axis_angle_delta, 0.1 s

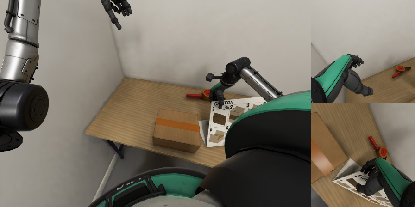R 290 -480 1046, -52 2 -86, 82 -27 -50, 40, tips 15 19 124, 21 74 126, 4 75 125, -13 75 122, -28 77 110. L 587 -116 1392, -6 -50 -86, -74 60 -29, 85, tips 15 3 124, 21 -97 125, 4 -97 125, -12 -97 122, -27 -96 106. Base. Camera 75 -31 1476, 61 -26 -75, -39 -92 0

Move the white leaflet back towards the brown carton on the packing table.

right position: 1.4 -0.1 3.1; rotation: -0.22 -0.98 0.00 1.3; gripper: 4.0; thumb: 0.0 0.1 0.0; index: 0.0 0.0 0.0; middle: 0.0 0.0 0.0; ring: 0.0 0.0 0.0; little: 0.0 -0.1 0.0
left position: 0.0 0.0 0.0; gripper: 8.5; index: 0.0 0.0 0.0; middle: 0.0 0.0 0.0; ring: 0.0 0.0 0.0; little: 0.0 -0.2 -0.1
base: 0.0 0.0 0.0
